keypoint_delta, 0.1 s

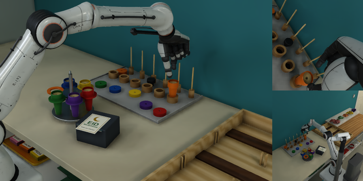R 147 621 1463, 16 99 -2, 31 -3 95, 32, tips 21 29 176, 22 104 178, 9 61 105, -14 58 94, -31 55 85. Base. Camera 779, 0 44 90, 100 0 0

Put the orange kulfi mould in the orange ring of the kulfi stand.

R507511502506500504504500495t500500500i499499500m500500500l500500500 B500500500
